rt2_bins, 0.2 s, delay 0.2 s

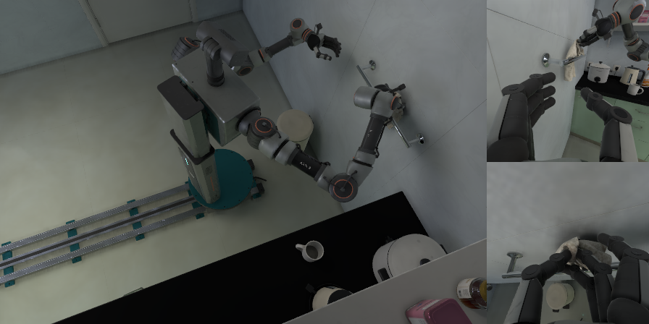R 590 -470 1204, 83 -10 -56, -28 -93 -25, 0, tips 0 -3 142, 23 54 147, 0 13 150, -23 -10 140. L 635 -121 1102, 3 -100 6, -100 -3 0, 40, tips 0 30 145, 23 -28 147, 0 -28 146, -23 -28 146. Base. Camera -379 -698 2329, 25 31 -92, 78 -63 1

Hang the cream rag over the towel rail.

0 113 133 118 112 129 141 255 128 128 128 128 128 128 128 128 128 128 128 128 128 128 128 128 128 128 174 128 128 128 128 128 128 128 128 128 128 128 128 128 128 128
